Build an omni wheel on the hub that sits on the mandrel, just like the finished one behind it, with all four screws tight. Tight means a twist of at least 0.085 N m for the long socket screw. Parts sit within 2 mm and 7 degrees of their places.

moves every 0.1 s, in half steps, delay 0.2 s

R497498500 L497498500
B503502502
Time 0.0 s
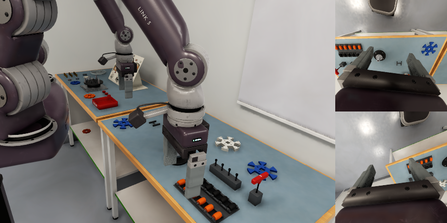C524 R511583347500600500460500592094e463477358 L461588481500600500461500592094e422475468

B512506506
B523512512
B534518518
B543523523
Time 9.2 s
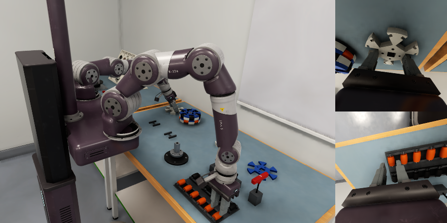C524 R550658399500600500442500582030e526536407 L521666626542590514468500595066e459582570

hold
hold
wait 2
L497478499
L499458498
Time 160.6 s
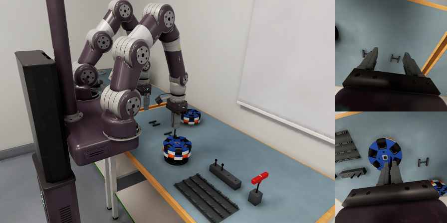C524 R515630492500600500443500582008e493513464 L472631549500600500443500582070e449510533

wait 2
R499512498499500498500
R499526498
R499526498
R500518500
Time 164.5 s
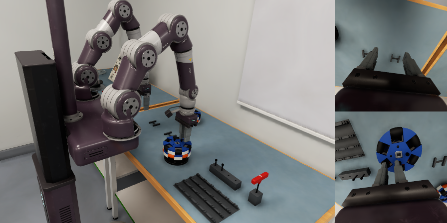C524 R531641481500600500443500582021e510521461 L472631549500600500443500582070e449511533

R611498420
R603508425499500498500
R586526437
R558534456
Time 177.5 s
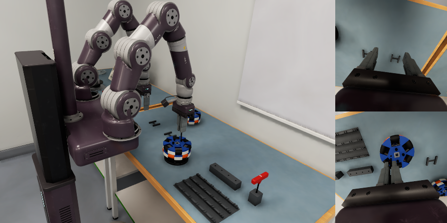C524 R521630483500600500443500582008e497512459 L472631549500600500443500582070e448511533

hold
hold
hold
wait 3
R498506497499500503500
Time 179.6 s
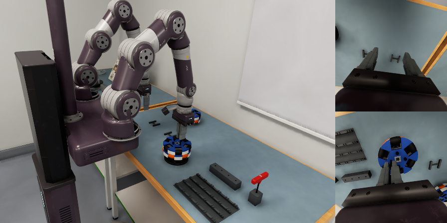C524 R521641482497600500442498582008e504520465 L472631548500600500443500582070e448511533

R497520499
R499510498
R499502498
hold
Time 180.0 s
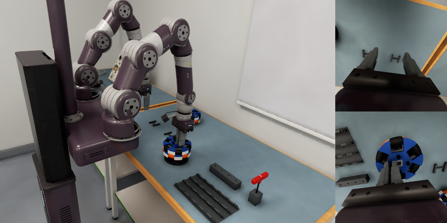C524 R521647482497600500442498582008e507524467 L472631548500600500443500582070e448511533

hold
R499500498500500500510
hold
hold
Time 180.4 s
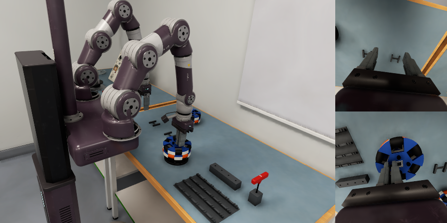C524 R521647482497600501442498582010e507524467 L472631548500600500443500582070e448511533

hold
R497488499
R497470499
R510464490500494500540
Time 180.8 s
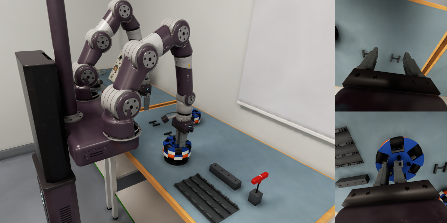C524 R521647482497600500443498582018e506523467 L472631548500600500443500582070e448511533

R528474472500482500540
R553484451500466500540
R574484432500450500535
R586482421499442498500
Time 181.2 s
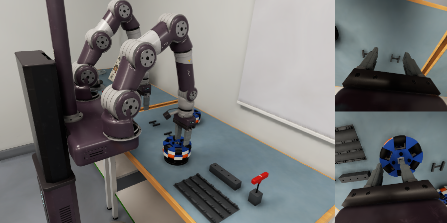C524 R525641479497600500435498576071e507520460 L472631549500600500443500582070e448511533

R590480416501440497500
R592480415501440497500
R592480415498440497500
R593480417498440497500
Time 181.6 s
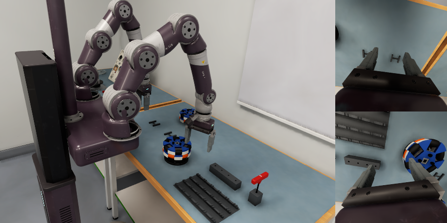C524 R544638462497600501410497543094e515520447 L472631548500600500443500582070e448511533

R593480417498440497500
R592480415500440496500
R592480415501438497500
R590482416501438497500
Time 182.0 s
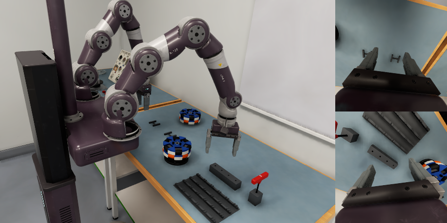C524 R564634445499600500400499500094e522523437 L472631548500600500443500582070e448511533

R593484417501440497500
R582498426498448497500
R562518444498458497500
R537528465499474498500
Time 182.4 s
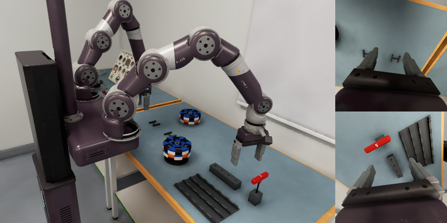C524 R583630427499600501410499457094e530531427 L472631548500600500443500582070e448511533

R514526485
R501518497500498496500
hold
R498500501499500498500
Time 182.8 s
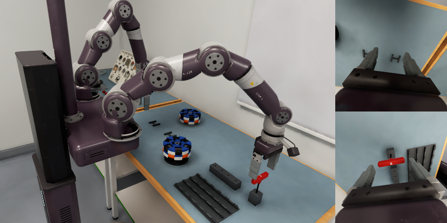C524 R590636421499600500418499443094e534537424 L472631548500600500443500582070e448511533

hold
R498498501
hold
hold
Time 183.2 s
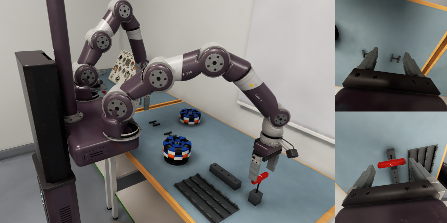C524 R590637421500600500418500443094e535538425 L472631548500600500443500582070e448511533

hold
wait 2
R497514502
R495530503
R496536500
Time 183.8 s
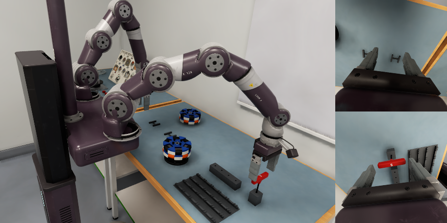C524 R590638421500600500418500443094e535538425 L472631548500600500443500582070e448511533

R497534499
R497530499
R497526502
R497512502
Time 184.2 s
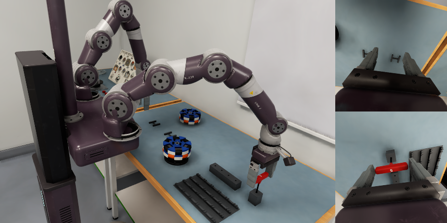C524 R590646421500600500418500443094e537543424 L472631548500600500443500582070e448511533

hold
R497498499
R497498499499500498460
R497498499499500498460
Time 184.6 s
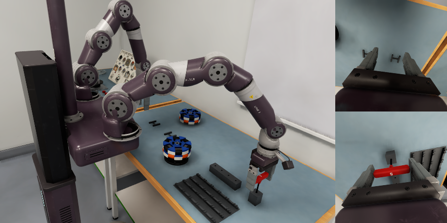C524 R590648421500600500418500443094e538544424 L472631548500600500443500582070e448511533

R497498502500500500460
R497496502500500500490
R497496499500500500490
R497496499500500500490
hold
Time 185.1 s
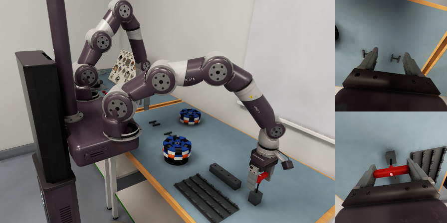C524 R590648421501600499418500443083e537544425 L472631548500600500443500582070e448511533

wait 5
R498468501
R498436501
R496422500
R493428504500498500500
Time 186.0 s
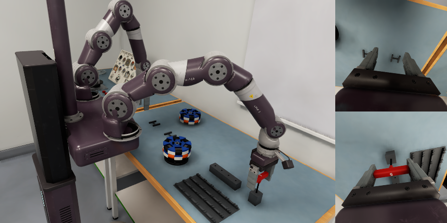C524 R590644421501600500418500443083e536540425 L472631548500600500443500582070e448511533

R476448523500494500500
R457468545500490500500
R433474568501486502500
R418470582501482502500
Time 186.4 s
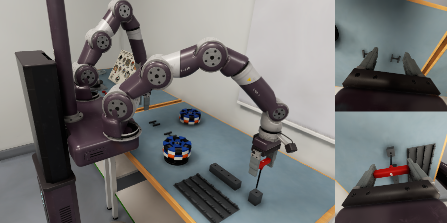C524 R587631424501600499420501440083e530530428 L472631548500600500443500582070e448511533

R410468588501480502500
R408470589501480502500
R409470591501480502500
R411470590502480503500
